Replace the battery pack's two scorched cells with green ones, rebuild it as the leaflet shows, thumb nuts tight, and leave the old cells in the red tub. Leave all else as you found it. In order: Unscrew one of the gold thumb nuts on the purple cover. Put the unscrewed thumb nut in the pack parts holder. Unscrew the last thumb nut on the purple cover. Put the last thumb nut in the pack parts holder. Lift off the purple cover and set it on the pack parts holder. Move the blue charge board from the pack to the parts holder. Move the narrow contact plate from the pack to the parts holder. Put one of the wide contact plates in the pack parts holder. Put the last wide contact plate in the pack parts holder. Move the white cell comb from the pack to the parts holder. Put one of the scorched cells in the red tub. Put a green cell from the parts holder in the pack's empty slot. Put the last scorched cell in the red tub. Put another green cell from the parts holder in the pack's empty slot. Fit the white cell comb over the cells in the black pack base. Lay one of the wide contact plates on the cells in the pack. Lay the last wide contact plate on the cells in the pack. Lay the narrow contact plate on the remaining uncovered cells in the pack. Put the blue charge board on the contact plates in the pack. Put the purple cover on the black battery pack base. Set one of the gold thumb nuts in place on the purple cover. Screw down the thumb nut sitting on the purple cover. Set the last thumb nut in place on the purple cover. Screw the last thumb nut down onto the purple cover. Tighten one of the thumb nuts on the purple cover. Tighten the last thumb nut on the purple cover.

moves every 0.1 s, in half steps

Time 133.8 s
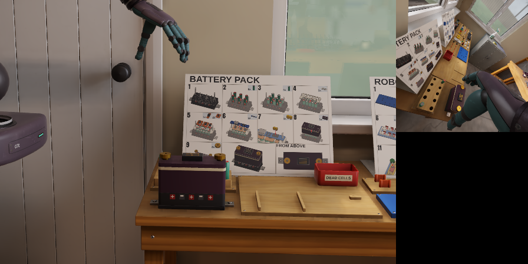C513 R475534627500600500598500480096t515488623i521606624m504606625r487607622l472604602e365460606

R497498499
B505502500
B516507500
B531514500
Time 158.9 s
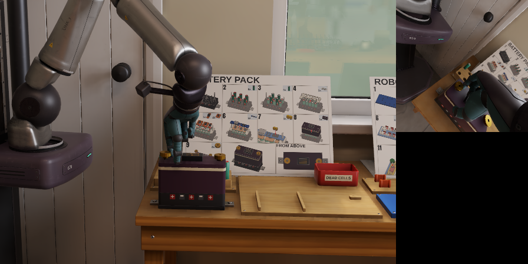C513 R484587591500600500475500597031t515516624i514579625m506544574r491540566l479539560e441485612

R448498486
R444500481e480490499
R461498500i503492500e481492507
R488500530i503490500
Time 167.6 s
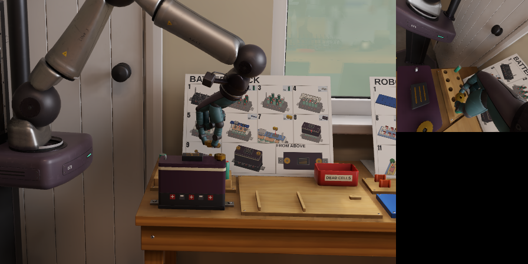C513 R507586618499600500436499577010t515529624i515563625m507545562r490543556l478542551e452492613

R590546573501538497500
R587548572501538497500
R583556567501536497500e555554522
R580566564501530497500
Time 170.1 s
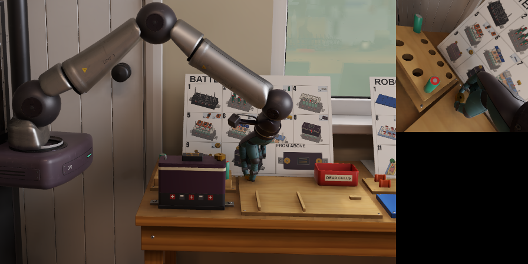C513 R533613638500600500466500594013t515527624i515565626m507545562r490543556l478542551e472513618

R497472499t500495500i500505500
R496448495500502500500t500484500i500518499m500499505r500498504l500499504e483478506
R492428484500508500500t500487500i500515500m500498507l500499503
R485426471500518500500t500492500m500498508r500498506l501498506
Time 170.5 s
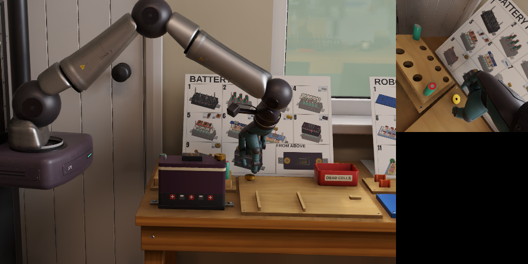C513 R532604637500600500468500595033t515513624i515580625m507543568r490541559l478541554e469510618

R477428455500530500500m499500506l500499503
R470434443500540500500m499501505r500500504l500500503
R464438434500546500500r500500502l500500502
R464438432500548500500r500500502l501499502
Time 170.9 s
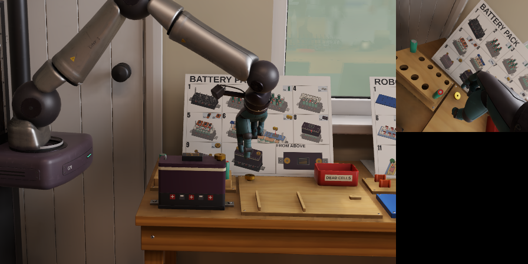C513 R527593627501600500491500600035t515513624i515581626m506544574r490541564l478540558e460499614

R463442431500546500500r500500502l501500501
R464446432501546502500l501500501
R465454430501546502500
R465462430500548500500e445462495
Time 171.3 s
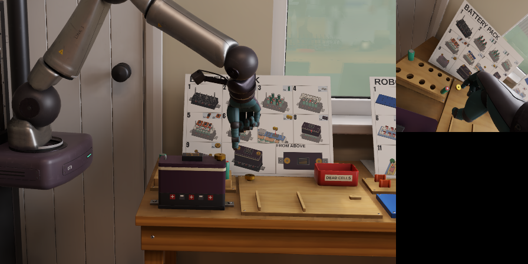C513 R521584616500600500519500598035t515513624i515581626m506544574r490541566l479539559e448490611

R464472428500548500500
R462480429500548500500
R462486429500546500500
R463490431500546500500
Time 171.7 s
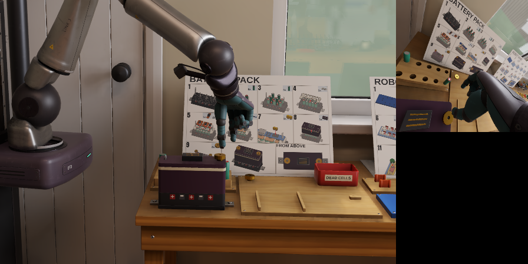C513 R515581604500600501546499589035t515513624i515581626m506544574r490541566l479539559e439484610

R465492436500544500500
R469494441498540501500
R479494461500528500500
R488498479
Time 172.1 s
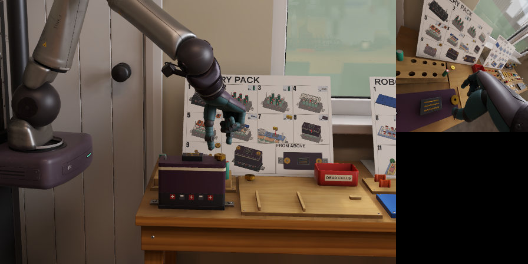C513 R511580595500600501564500577035t515513624i515581626m506544574r490541566l479539559e433481609

hold
hold
hold
R500512500t500505500i499495500
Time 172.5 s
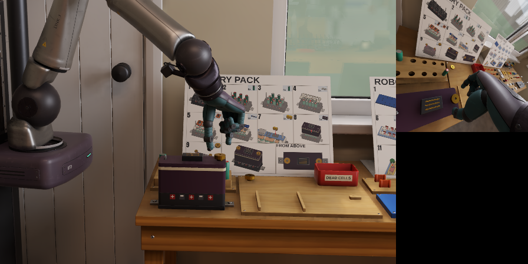C513 R511580594500600501565500576035t515513624i515581626m506544574r490541566l479539559e432481609

R502528499
R501538497t500505500i500495500
R499536498t500504500i500494500
R497524499t500504500i500494500
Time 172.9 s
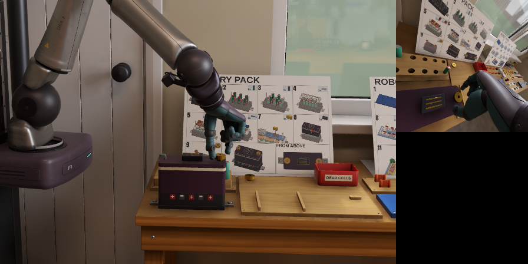C513 R511586594500600501565500576025t515519624i515574626m506544574r490541566l479539559e436483608

Rt500504500i500494500
Rt500504500i500494500
Rt500504500i500493500
Rt500504500i500493500
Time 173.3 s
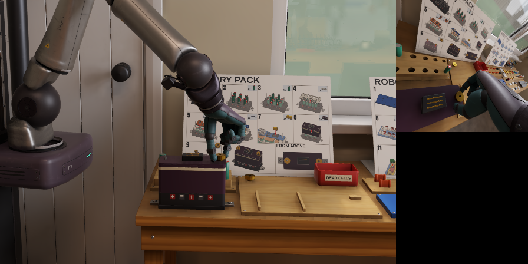C513 R511587594500600501565500576017t515524625i515567626m506544574r490541566l479539559e436483608

Rt500505500i500493500
Rt500505500i500498499
Rt500505500i500499499
R497500499498500501500t500501500i501494499
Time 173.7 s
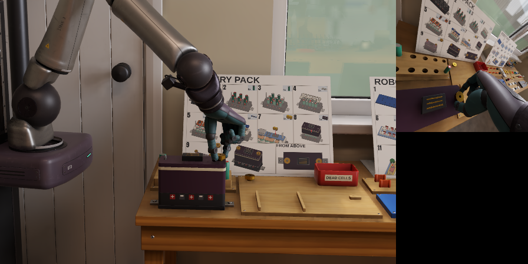C513 R511587594500600500565500576012t515528625i515566626m506544574r490541566l479539559e436483608

Rt500507498i501488497m500499499r500500499l500500499
Rt501513496i503481495m500500497r500500497l500500497
R497498499500496500500t501517495i503479493
R497498497500474500500m500500497r500500497l501500497
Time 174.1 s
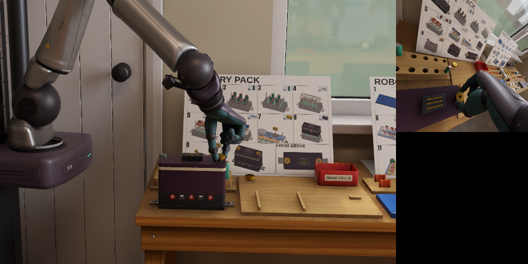C513 R511587594500600500563500577010t515529624i515563626m506544571r490541563l479539557e437483608

R497498497500448500500t502516495m500500497r500500497e538520488
R497498497500428500500m500500497l501501498
R497498499500420500500m500500497r500500497l500500498
R497498499502418499500
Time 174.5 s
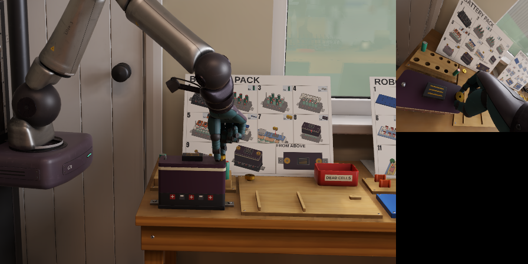C513 R511587594500600499528500596009t517529624i515563626m506544568r490541560l479540554e443487606

R497498497500418500500t499515495m500500497r500501497l500500498
R497498497501420502500
R497498497501424502500m500500497r500501498l500501498e545534494
R497498497501446502500
